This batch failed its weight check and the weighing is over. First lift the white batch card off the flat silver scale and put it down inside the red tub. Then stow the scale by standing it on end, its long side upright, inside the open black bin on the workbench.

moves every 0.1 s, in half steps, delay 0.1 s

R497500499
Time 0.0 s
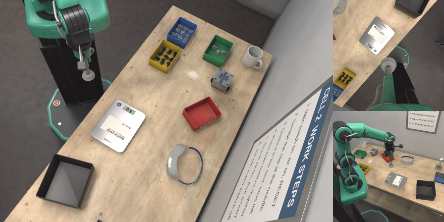C564 R454717387501600500404501472040e418610447

R503510496
R510526493499500498500
R521548484
R531568477500500500500
R537584471
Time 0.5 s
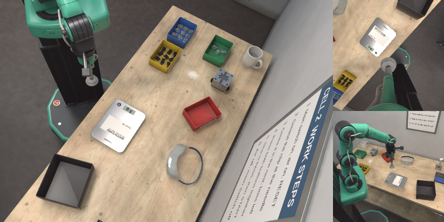C564 R458726384501600500404501473040e423613439

R540592469
R538594470
R536596474
R534596475
R532598476
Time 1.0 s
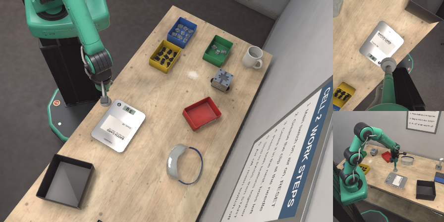C564 R469752376500600501404500473040e437625420

R529600478
R523602483
R518600488
R513596491
R508578493
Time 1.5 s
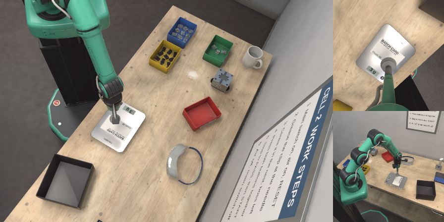C564 R476780371500600501404500473040e449645406

R502556499
R498530501
R498510501
hold
R496498502500500500500
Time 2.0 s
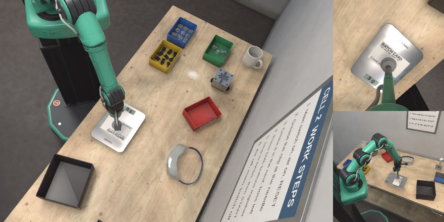C564 R476788371500600500404500473040e451651404

hold
hold
R498498501
hold
R496496502
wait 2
R496502502
R496512502
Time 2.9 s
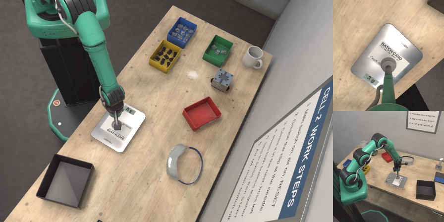C564 R476788371500600500404500473040e451651404

R497526504
R497544504
R499554503
R496546502
R496530502
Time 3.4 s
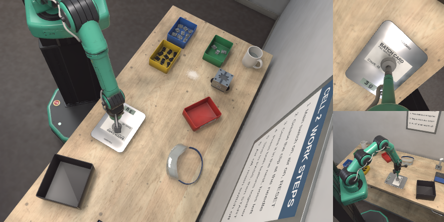C564 R476798371500600501404500473040e453660401

R496514502
hold
hold
R496500502500500500460
hold
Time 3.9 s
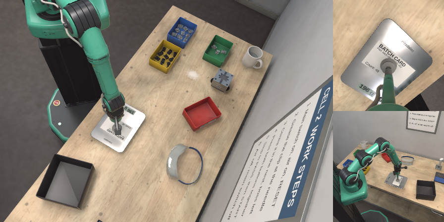C564 R476801371500600500404500473040e453661400

hold
hold
hold
hold
hold
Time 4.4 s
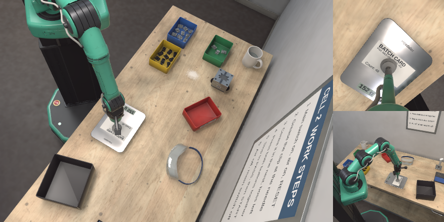C564 R475801371500600500404500473000e453661400

hold
R500480500
R503456501
R514430504500498500500
R527416508497494499500
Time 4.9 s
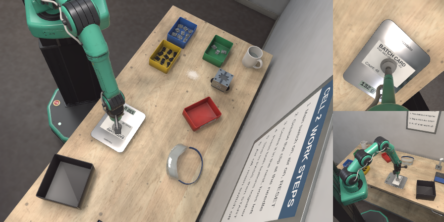C564 R476795372500600500404500473000e452655403

R551418511495488496500
R572430516493480495500
R586448520490472494500
R592466519488468491500
R594480518487468489500
